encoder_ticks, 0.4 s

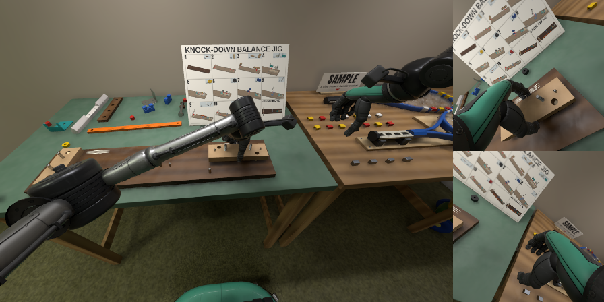R joints 95 88 -79 116 -105 65 -149, 494 -372 153, 0 0 -100, 100 -1 0, 52, tips 15 13 124, 21 80 125, 4 80 125, -12 81 122, -28 83 110. L joints 71 8 -70 95 27 -97 70, 509 -82 53, -1 3 -100, -100 0 1, 53, tips 14 -13 124, 23 -81 126, 7 -81 125, -10 -43 56, -22 -42 51. Torso joints 230. Base. Head -5 38. Camera 147 -8 431, 69 -7 -72, -9 -100 1
3134,3054,1154,3368,858,2791,356,52,15,13,124,21,80,125,4,80,125,-12,81,122,-28,83,110,2852,2139,1252,3128,2357,940,2840,53,14,-13,124,23,-81,126,7,-81,125,-10,-43,56,-22,-42,51,230,0,0,2048,1991,2481

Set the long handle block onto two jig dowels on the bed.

3134,3054,1154,3368,858,2791,356,52,15,13,124,21,80,125,4,80,125,-12,81,122,-28,83,110,2849,2139,1250,3128,2354,943,2842,38,14,-31,122,22,-73,125,7,-72,123,-11,-43,56,-21,-42,51,230,0,0,2048,1993,2481
